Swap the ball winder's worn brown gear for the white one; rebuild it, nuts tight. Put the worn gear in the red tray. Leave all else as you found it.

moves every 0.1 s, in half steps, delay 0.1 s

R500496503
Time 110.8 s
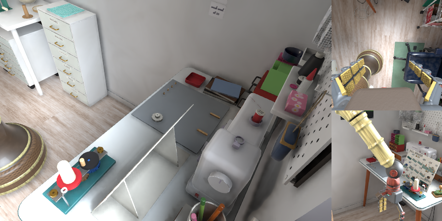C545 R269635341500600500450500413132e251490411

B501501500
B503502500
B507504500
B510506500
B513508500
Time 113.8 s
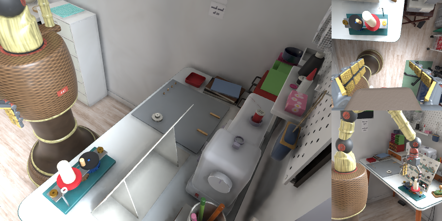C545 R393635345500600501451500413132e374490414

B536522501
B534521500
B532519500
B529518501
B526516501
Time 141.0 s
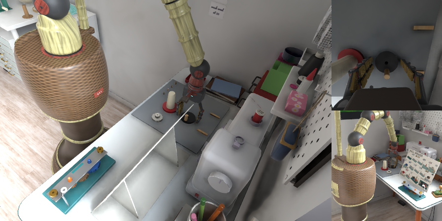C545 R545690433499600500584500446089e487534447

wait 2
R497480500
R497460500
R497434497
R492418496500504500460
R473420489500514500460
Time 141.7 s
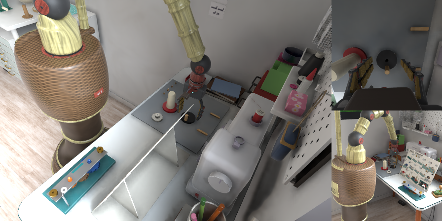C545 R545680433500600500584500446089e482525448

R451436481500526500460
R436462473500534500500
R432480471501536502500
R430490472501536502460
R432490471498538501460
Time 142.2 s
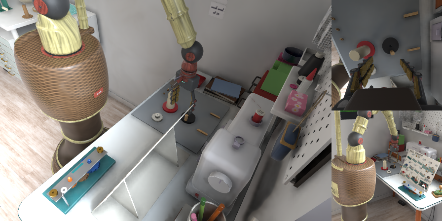C545 R530669427500600500566500425079e471513444

R429492471498538501463
R430490472500536500500
R430488470501536502500
R432490468501538502500
R435490466498538501500
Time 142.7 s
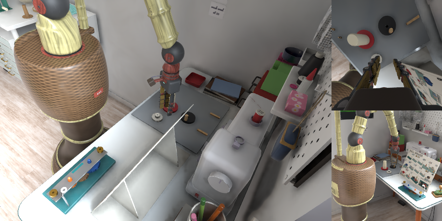C545 R512667420500600500536500407037e461507440

R435490463498536501500
R435490460500536500500
R439490458500538500500
R442490455498538501500
R440490453500536503500
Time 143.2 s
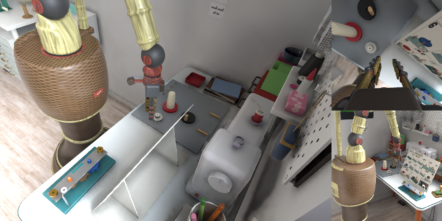C545 R495665409501600500501500400037e452503434

R442490452500536503500
R442490452498538501500
R442490452498538501500
R442490452500536500500
R442490452500536500500
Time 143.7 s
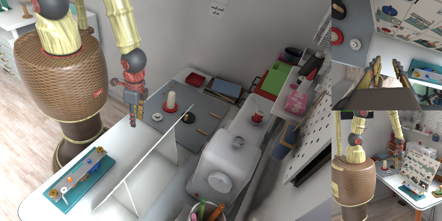C545 R480663396500600500466500406037e442500427

R442490452498536501500
R443490451498538501500
R443490451498538501500
R442490452498536501500
R443490454498536501500
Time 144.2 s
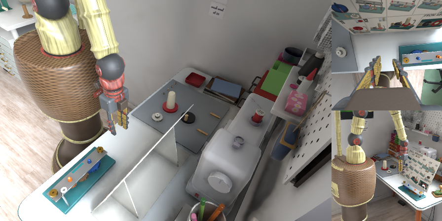C545 R464661383500600500436501423037e433499420

R443494454498536501500
R447504455498536501500
R459532466498526501500
R475556479498516501500
R489554493
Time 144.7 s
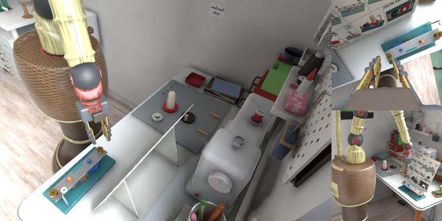C545 R451665372500600500416501446037e428504411

R499534498
R499514506
hold
hold
hold
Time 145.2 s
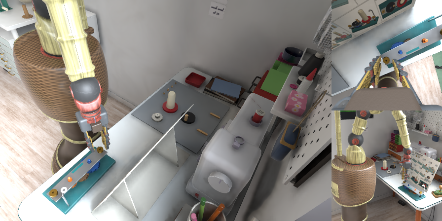C545 R451672372500600500415500447037e430507408

R500498500
hold
hold
R501496504
hold
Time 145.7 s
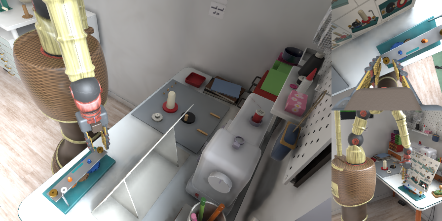C545 R451672371500600500415500447037e430507408

hold
R500498503
hold
R500504503
R500514503
R500522503
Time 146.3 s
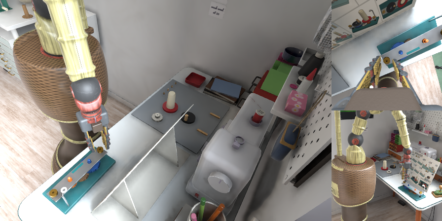C545 R451673372500600500415500447037e431509407

R501522502
R500516503
hold
hold
R498496501500500500475
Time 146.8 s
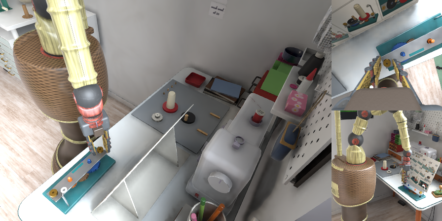C545 R451678372500600500415500447037e432512405

hold
hold
hold
R500496503
hold
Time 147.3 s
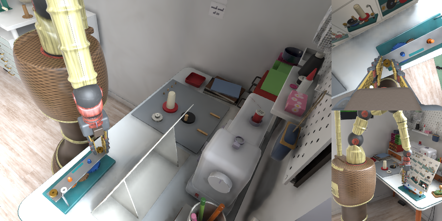C545 R451678371500600500415500447023e432512405

hold
hold
hold
hold
hold
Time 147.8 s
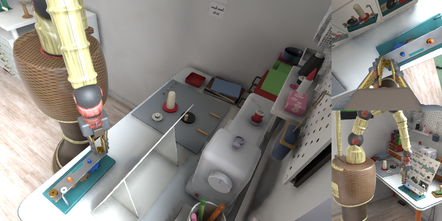C545 R451678371500600500415500447022e432512405

hold
R500496503500454500500
R501496504500408500500
R499496506500392500500
R498496504500390500500
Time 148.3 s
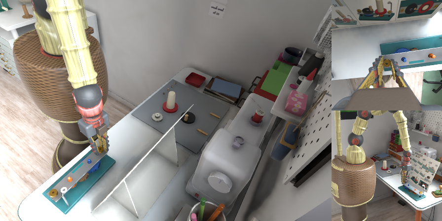C545 R451678372500600500454500411022e432512405

R498496504498390501500
R498496504498390501500
R498496504500390503500
R498496504500390503500
R497496503500390500500
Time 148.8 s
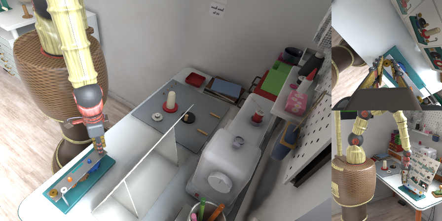C545 R451678372499600500554500416022e432512405

R497496503500390500505
R497496503500390500500
R497496503498390501500
R496496501498390501500
R496496501498398501500
